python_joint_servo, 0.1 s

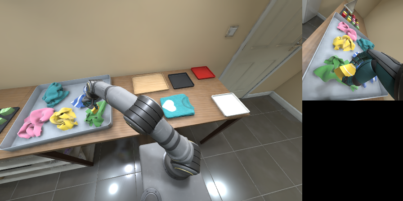R joints -60 33 -20 80 39 38 -44, 420 437 165, 0 1 -100, 41 91 1, 38, tips 13 13 105, 18 64 105, 4 64 105. Torso joints 561. Base. Head -10 52. Camera 13 146 677, 61 -11 -79, -17 -98 0
arm.servo_j([-1.046, 0.579, -0.357, 1.398, 0.680, 0.663, -0.774])
arm.gripper.move(0.038)
arm.move_thumb(0.013, 0.013, 0.105)
arm.move_index(0.018, 0.064, 0.105)
arm.move_middle(0.004, 0.064, 0.105)
torso.move(0.561)
base.move(0.000, 0.000, 0.000)
head.move(-0.176, 0.907)

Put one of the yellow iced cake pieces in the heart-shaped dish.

arm.servo_j([-1.047, 0.580, -0.357, 1.397, 0.679, 0.663, -0.773])
arm.gripper.move(0.023)
arm.move_thumb(0.013, 0.020, 0.103)
arm.move_index(0.018, 0.060, 0.104)
arm.move_middle(0.004, 0.062, 0.104)
base.move(0.003, -0.047, 0.000)
